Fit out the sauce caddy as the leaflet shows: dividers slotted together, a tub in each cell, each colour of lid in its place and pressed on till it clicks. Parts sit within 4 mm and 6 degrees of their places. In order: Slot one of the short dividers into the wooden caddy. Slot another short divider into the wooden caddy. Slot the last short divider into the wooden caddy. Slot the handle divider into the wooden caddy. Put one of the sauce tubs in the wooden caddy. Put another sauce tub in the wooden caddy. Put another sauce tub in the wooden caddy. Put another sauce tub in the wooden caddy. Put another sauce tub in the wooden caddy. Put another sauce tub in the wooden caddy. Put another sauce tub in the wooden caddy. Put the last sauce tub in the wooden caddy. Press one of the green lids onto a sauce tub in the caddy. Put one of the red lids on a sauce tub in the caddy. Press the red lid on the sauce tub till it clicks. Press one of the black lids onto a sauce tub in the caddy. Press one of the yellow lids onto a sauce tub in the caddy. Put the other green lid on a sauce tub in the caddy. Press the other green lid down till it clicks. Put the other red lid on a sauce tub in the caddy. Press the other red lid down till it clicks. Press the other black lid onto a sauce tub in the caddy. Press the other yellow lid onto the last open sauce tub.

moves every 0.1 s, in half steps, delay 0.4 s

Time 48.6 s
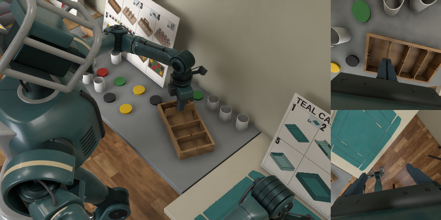C547 R543719348501600500506500400110e482688312 L510768501499600500531500405002e452725548

L499510502
L499512502
L500512500
L500512500
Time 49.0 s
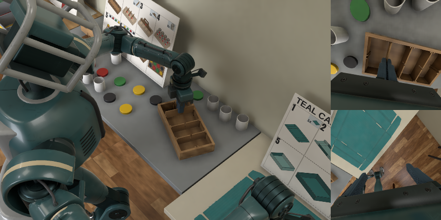C547 R543719348501600500506500400110e482688312 L510770501499600500532500405002e452726547

L500510500
L500510500
L500510500
L500510500
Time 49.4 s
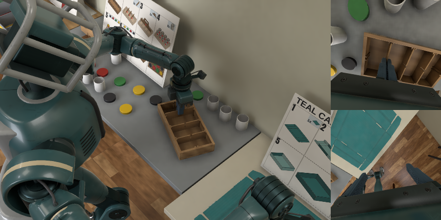C547 R543719348501600500506500400110e482688312 L510773501499600500532500405002e451727547

L500510500
L500500500
L500500500500500500500
hold
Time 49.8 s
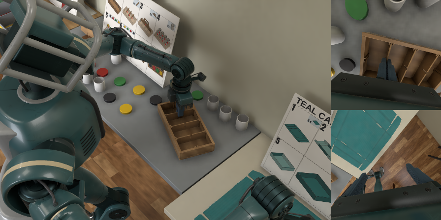C547 R543719348501600500506500400110e482688312 L510775501499600500532500405002e451727547

hold
hold
hold
L500500500500500500518
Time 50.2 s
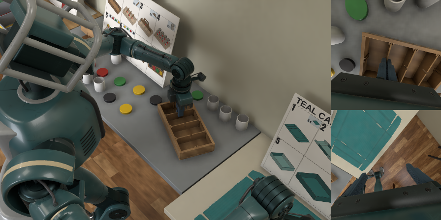C547 R543719348501600500506500400110e482688312 L510775501500600500532500405002e451727547

hold
hold
hold
L500498500
L500490500
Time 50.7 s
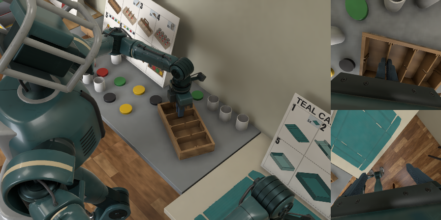C547 R543719348501600500506500400110e482688312 L510775501500600500532500405010e451727547

L500480500
L502470501
L502460501
L498452503
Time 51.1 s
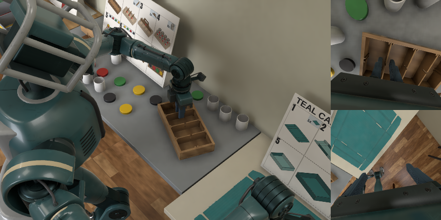C547 R543719348501600500506500400110e482688312 L510775501500600500532500405020e451727547

L489448512500496500500
L474456531499482502500
L460464548499470502500
L451476559500466500500
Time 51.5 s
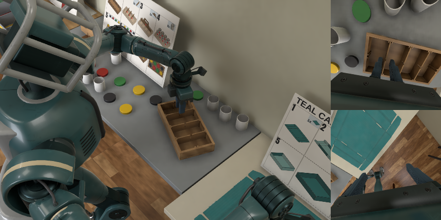C547 R543719348501600500506500400110e482688312 L510767501500600500532500405020e452725548

L445484564500464500500
L444488566500462500500
L444490568500462500500
L444492568501464503500
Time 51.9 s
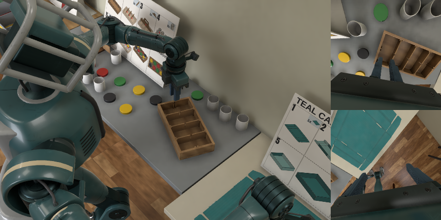C547 R543719348501600500506500400110e482688312 L504758509500600500546500411020e447719552

L442492567501464503500
L444492566500464500500
L441492569500462500500e431388480
L442492567500462500500
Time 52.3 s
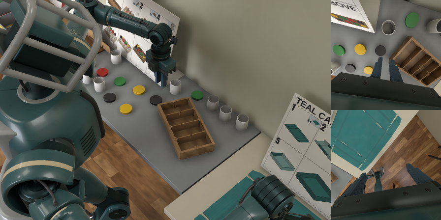C547 R543719348501600500506500400110e482688312 L492756524500600500569500428020e428704560

L444492568500462500500
L444490568500464500500
L444490568500464500500
L442490567500464500500
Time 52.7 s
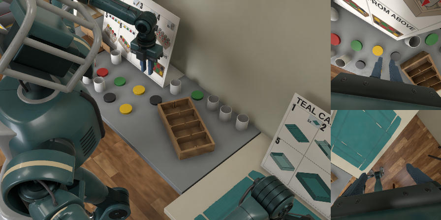C547 R543719347501600500506500400110e482688312 L479754538499600500586501449020e412678559

L442490567500462500500
L444490568502462501500
L444490568502464501500
L443492570500464500500
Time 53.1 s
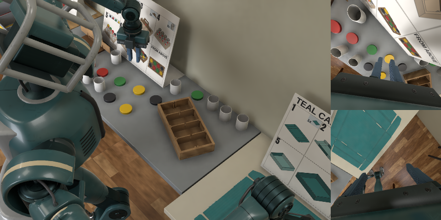C547 R543719348501600500506500400110e482688312 L467752553500600500597500475020e401664552

L445496571500464500500
L448498573499462502500
L449500572501464503500
L448500573502462501500
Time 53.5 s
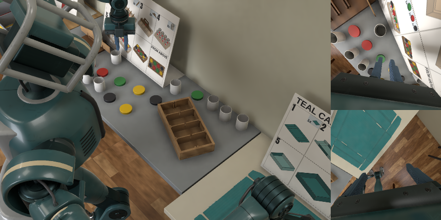C547 R543719348501600500506500400110e482688312 L455750568500600500600500503020e394658546

L451502573502462501500
L454504572500464500500
L454504572500464500500
L456504569500466500500
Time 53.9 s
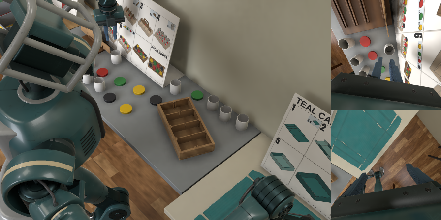C547 R543719348501600500506500400110e482689312 L443750584499600500595501531020e391658545

L458504566502470501500
L465506559502482501500
L470504552
L474504543
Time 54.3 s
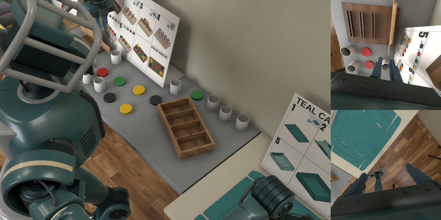C547 R543719348501600500506500400110e482689312 L433750600500600499583501556020e391661547

L478504533
L484502528
L489502519
hold
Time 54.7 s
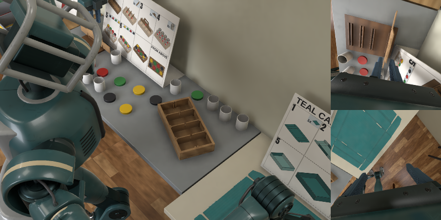C547 R543719348501600500506500400110e482689312 L425751612500600499576501565020e393666550

L499500502
hold
hold
L500502500
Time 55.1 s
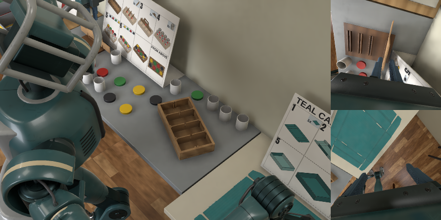C547 R543719348501600500506500400110e482688312 L422752617500600499576501565020e395670552

L500506500
L500514500500498500500
L500520500
L500524500
L500526500
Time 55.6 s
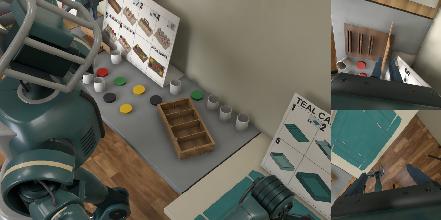C547 R543719348501600500506500400110e482688312 L422752617499600500576501565020e395670552

L500526500
L500522500
L500516500
hold
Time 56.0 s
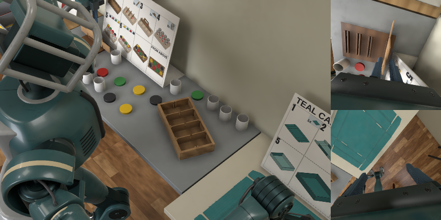C547 R543719348501600500506500400110e482688312 L422756617499600500575501566020e395672553

L500502500
L500500500501500498480
hold
hold
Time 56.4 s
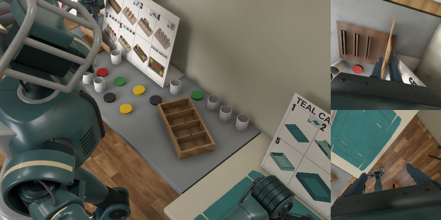C547 R543719348501600500506500400110e482688312 L422761617499600500575501566020e396674554

hold
hold
hold
L500490500
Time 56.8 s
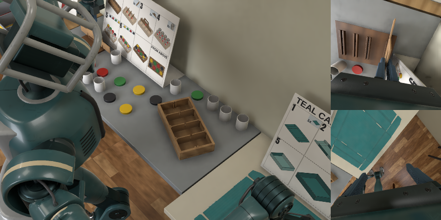C547 R543719348501600500506500400110e482688312 L422761617500600500575500566007e396674554

L500480500
L498468499
L498460499
L500448500
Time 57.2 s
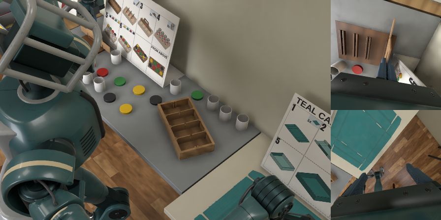C547 R543719348501600500506500400110e482688312 L422761617500600500575500566002e396674554

L501442498
L509440487
L522442471
L537462448499502502500
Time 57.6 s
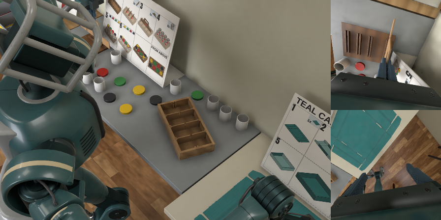C547 R543719348501600500506500400110e482688312 L422753617500600500575500566002e395671552

L550484430500504500500
L557498423500506500500
L557500423498508499500
L555502422498508499500
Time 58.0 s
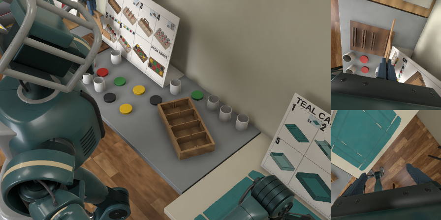C547 R543719348501600500506500400110e482688312 L425740612500600501575500566002e392665549

L555502422498508499500
L556502424498508499500
L556502424500508500500
L555502422500508500500
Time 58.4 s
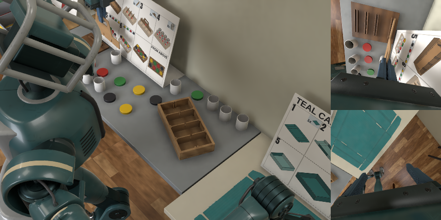C547 R543719348501600500506500400110e482688312 L437740596500600501579500562002e390657544

L555502422498508499500
L554500423498506499500
L554502420500508500500e528488505
L555502419500508500500
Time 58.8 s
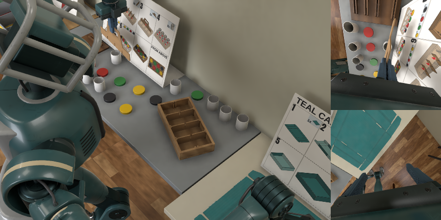C547 R543719348501600500506500400110e482688312 L449740579499600501582500557002e392653542

L555502422498508499500
L557502423498508499500
L556502424498508499500
L554500423500508500500
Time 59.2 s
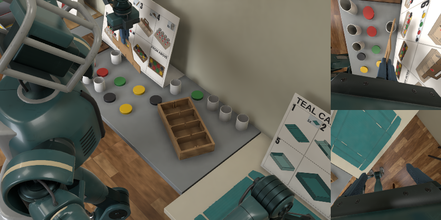C547 R543719348501600500506500400110e482688312 L461740562499600501585500552002e397650543

L555500422498508499500
L558502421498508499500e565520522
L557504423498508499500
L555504422500508500500e581514509
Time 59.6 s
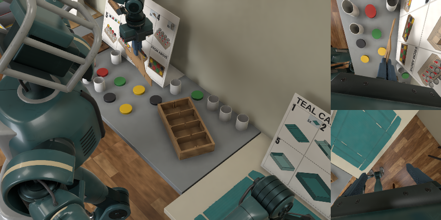C547 R543719348501600500506500400110e482688312 L474741545499600501588500547002e405651546

L555502422500508500500
L557500423498508499500
L557498423498508499500
L557498423498508499500
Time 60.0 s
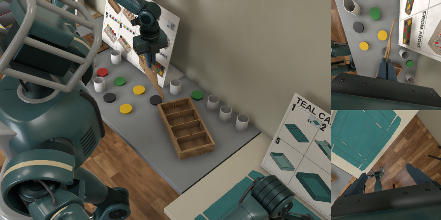C547 R543719348501600500506500400110e482688312 L486741528499600501591500541002e419655551

L555500422498508499500
L552502427498508499500
L550504433498506499500e571504463
L544510443e559526480
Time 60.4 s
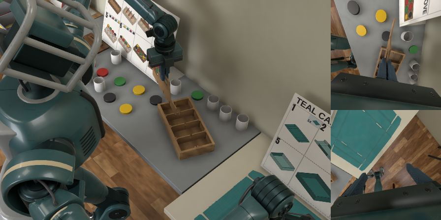C547 R543719348501600500506500400110e482688312 L498741511499600501593501536002e439653547

L537516453
L529520464e543514476
L521524473
L510526485
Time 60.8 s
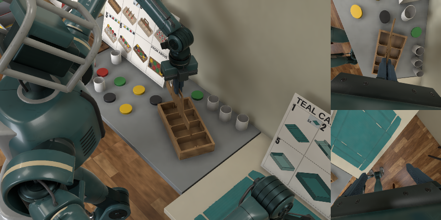C547 R543719347501600500506500400110e482688312 L508742497499600500595501532002e457650537

L503522495
L500512500
hold
hold
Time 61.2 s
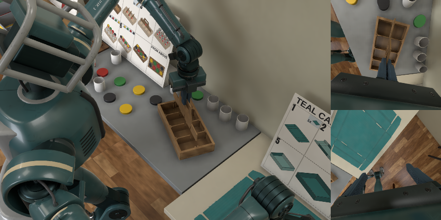C547 R543719348501600500506500400110e482688312 L515747488499600500595501532002e467654532

hold
L502502501
L502506501500502500500
L502510501
L502512501
L502512501
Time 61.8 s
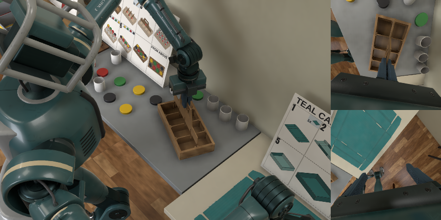C547 R543719348501600500506500400110e482689312 L515749488499600500595501532002e468654532

L500510500
L500510500
L500512500
L500512500
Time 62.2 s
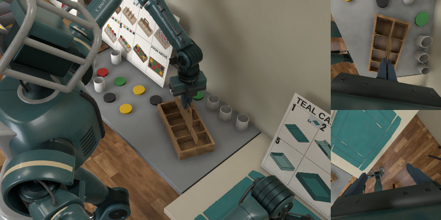C547 R543719348501600500506500400110e482689312 L515751488499600500595501531002e469655531

L500510500
L500510500
L500512500
L500512500
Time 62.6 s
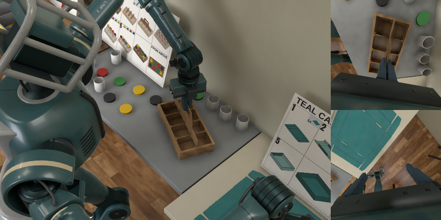C547 R543719348501600500506500400110e482689312 L515753488499600500595501531002e470656531

L500510500
L500510500
L500512500
L500512500
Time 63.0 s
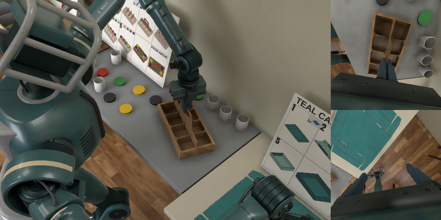C547 R543719348501600500506500400110e482689312 L515756488499600500595501531002e471657531

L500512500e503512507
L500510500e502518511
L500510500
L500510500e503514507
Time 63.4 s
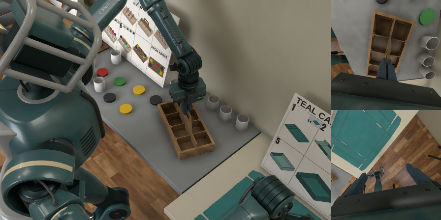C547 R543719348501600500506500400110e482689312 L515758488499600500595501531002e472658530

L500510500
L502508501
hold
hold
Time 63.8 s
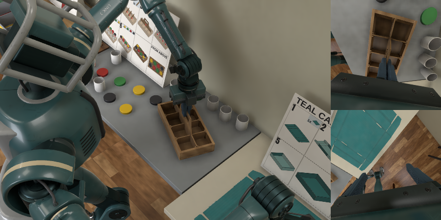C547 R543719348501600500506500400110e482688312 L515761488499600500595501531002e473661531

L500500500
hold
hold
hold
hold
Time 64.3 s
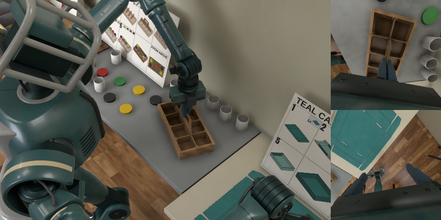C547 R543719348501600500506500400110e482688312 L515761488499600500595501531002e473662532

hold
L500500500500500500518
hold
hold
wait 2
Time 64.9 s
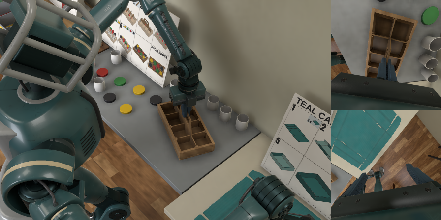C547 R543719348501600500506500400110e482688312 L515761488499600500595501531002e473662532

hold
L502496501
L502488501
L500478500
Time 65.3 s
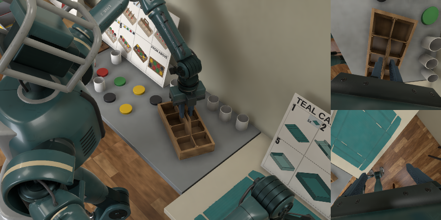C547 R543719348501600500506500400110e482688312 L515761488499600500595501531020e473662532

L498470499
L497460501
L494452506
L483458518500508500500
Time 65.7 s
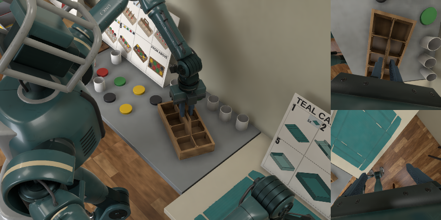C547 R543719348501600500506500400110e482688312 L515760488500600500595500531020e473662532

L467474535500520500500
L454492551500530500540
L450504556500534500500
L450510556502536501500
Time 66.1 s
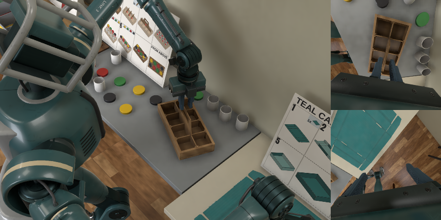C547 R543719347501600500506500400110e482688312 L514750489500600500595500530020e469658534

L450510553502536501500
L450510553502536501500e428544550
L450510553500536500500
L450510553499536502500
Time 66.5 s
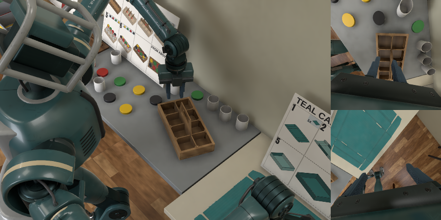C547 R543719348501600500506500400110e482689312 L504749499500600500600500508037e456660544

L449510555502536501500
L452510550502534501500
L460510538502530501500e422664515
L464510531502526501500e441662491
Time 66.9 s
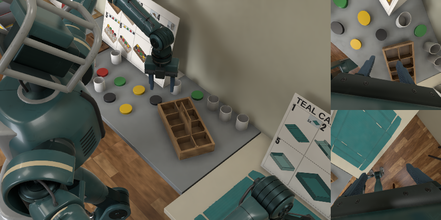C547 R543719348501600500506500400110e482689312 L493751511500600499598500480060e440669555

L458510537502526501500
L447510544502530501500e428592471
L437510547502534501500e418552471
L434510545503536502500e416526470
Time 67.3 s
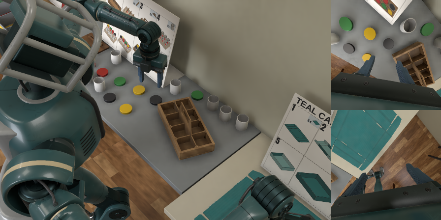C547 R543719348501600500506500400110e482689312 L483753520500600499590499456060e421698561

L433508539503536502500e416510470
L432508536502536501500
L430510532502536501500e419518455
L430510525502536501500
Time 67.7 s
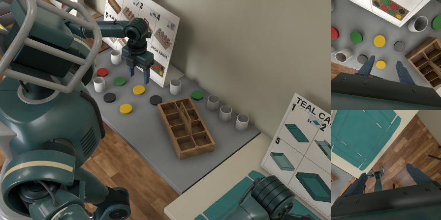C547 R543719347501600500506500400110e482689312 L473755527501600499579499439060e405720555

L429510520502536501500
L430510518502536501500
L433510517502532501500
L439510515499522502500e447508440
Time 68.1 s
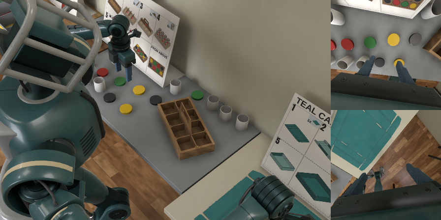C547 R543719348501600500506500400110e482689312 L456757535500600500557500418060e387725546

L450510510499514502500
L462514510
L474516509
L483516508
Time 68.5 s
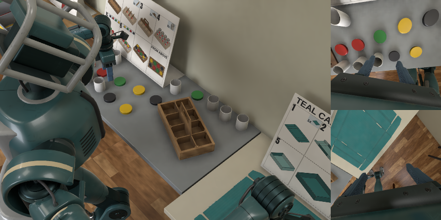C547 R543719348501600500506500400110e482689312 L441760539500600500535500406060e371727533

L489512505
L496506502
hold
hold
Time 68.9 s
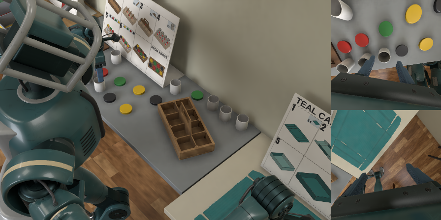C547 R543719348501600500506500400110e482688312 L434763541500600500531500405060e364727523

L500506500
L501512503
L501518503
L501522503
L500524500
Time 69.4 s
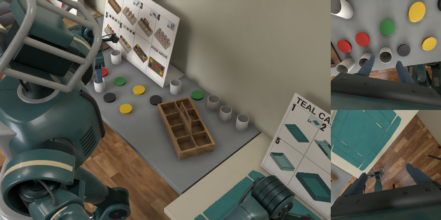C547 R543719348501600500506500400110e482688312 L433764542500600500531500405060e363727522

L500524500
L502520501
L502514501
L500508500
